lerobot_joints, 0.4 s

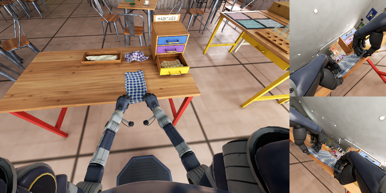R joints -70 -3 54 73 -15 14 17, 548 -56 1, 69 25 -67, 63 23 74, 8, tips 16 40 122, 21 62 125, 4 63 125, -13 60 122, -27 62 109. L joints 9 -2 -19 74 141 -16 -144, 548 65 2, 69 -26 -67, -63 23 -74, 16, tips 15 -31 124, 21 -62 126, 4 -62 126, -12 -61 122, -28 -63 109. Torso joints 591. Base. Head -6 54. Camera 104 -7 662, 58 -6 -81, -10 -100 0
{"right_j1.pos": -70.3, "right_j2.pos": -2.6, "right_j3.pos": 53.9, "right_j4.pos": 73.2, "right_j5.pos": -15.4, "right_j6.pos": 13.6, "right_j7.pos": 16.7, "right_grip.pos": 8, "right_thumb_x.pos": 15.6, "right_thumb_y.pos": 39.6, "right_thumb_z.pos": 122.0, "right_index_x.pos": 21.2, "right_index_y.pos": 62.3, "right_index_z.pos": 125.2, "right_middle_x.pos": 3.8, "right_middle_y.pos": 62.9, "right_middle_z.pos": 124.5, "right_ring_x.pos": -12.6, "right_ring_y.pos": 60.0, "right_ring_z.pos": 121.7, "right_little_x.pos": -27.4, "right_little_y.pos": 62.1, "right_little_z.pos": 109.3, "left_j1.pos": 9.0, "left_j2.pos": -1.8, "left_j3.pos": -19.3, "left_j4.pos": 73.6, "left_j5.pos": 141.2, "left_j6.pos": -16.0, "left_j7.pos": -143.7, "left_grip.pos": 17, "left_thumb_x.pos": 15.3, "left_thumb_y.pos": -31.0, "left_thumb_z.pos": 124.1, "left_index_x.pos": 21.0, "left_index_y.pos": -61.5, "left_index_z.pos": 126.0, "left_middle_x.pos": 3.7, "left_middle_y.pos": -62.4, "left_middle_z.pos": 126.2, "left_ring_x.pos": -12.1, "left_ring_y.pos": -60.7, "left_ring_z.pos": 122.0, "left_little_x.pos": -27.7, "left_little_y.pos": -62.6, "left_little_z.pos": 109.4, "t1.pos": 591.2, "forward.pos": 0.0, "left.pos": 0.0, "turn_left.pos": 0.0, "pan.pos": -5.6, "tilt.pos": 54.4}

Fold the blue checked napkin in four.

{"right_j1.pos": -68.4, "right_j2.pos": -3.2, "right_j3.pos": 51.2, "right_j4.pos": 72.9, "right_j5.pos": -9.9, "right_j6.pos": 15.9, "right_j7.pos": 11.8, "right_grip.pos": 0, "right_thumb_x.pos": 18.4, "right_thumb_y.pos": 62.2, "right_thumb_z.pos": 111.5, "right_index_x.pos": 20.3, "right_index_y.pos": 44.3, "right_index_z.pos": 118.9, "right_middle_x.pos": 4.8, "right_middle_y.pos": 54.0, "right_middle_z.pos": 121.6, "right_ring_x.pos": -12.6, "right_ring_y.pos": 56.8, "right_ring_z.pos": 121.6, "right_little_x.pos": -27.3, "right_little_y.pos": 57.6, "right_little_z.pos": 109.3, "left_j1.pos": 9.7, "left_j2.pos": -2.3, "left_j3.pos": -19.9, "left_j4.pos": 73.0, "left_j5.pos": 146.2, "left_j6.pos": -18.5, "left_j7.pos": -148.7, "left_grip.pos": 5, "left_thumb_x.pos": 15.4, "left_thumb_y.pos": -37.2, "left_thumb_z.pos": 124.1, "left_index_x.pos": 21.1, "left_index_y.pos": -55.9, "left_index_z.pos": 125.1, "left_middle_x.pos": 3.7, "left_middle_y.pos": -56.5, "left_middle_z.pos": 125.1, "left_ring_x.pos": -12.1, "left_ring_y.pos": -56.9, "left_ring_z.pos": 122.0, "left_little_x.pos": -27.7, "left_little_y.pos": -59.0, "left_little_z.pos": 109.4, "t1.pos": 591.0, "forward.pos": 0.0, "left.pos": 0.0, "turn_left.pos": 0.0, "pan.pos": -5.6, "tilt.pos": 54.4}
